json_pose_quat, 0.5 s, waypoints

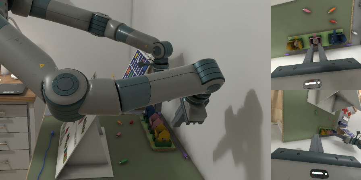R 691 -317 1021, -5 65 -76, -5 75 65, 0. L 732 87 919, 0 0 -100, 3 100 0, 19. Base. Camera 393 -1230 1412, 17 94 -29, 99 -16 5
{"right": {"position": [0.691, -0.317, 1.021], "rotation": [0.012, 0.033, -0.937, -0.349], "gripper": 0.000}, "left": {"position": [0.732, 0.087, 0.919], "rotation": [0.000, -0.013, -1.000, 0.000], "gripper": 0.019}, "base": [0.000, 0.000, 0.000]}

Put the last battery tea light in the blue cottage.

{"right": {"position": [0.691, -0.318, 1.021]}, "left": {"position": [0.679, 0.150, 0.942], "gripper": 0.023}}
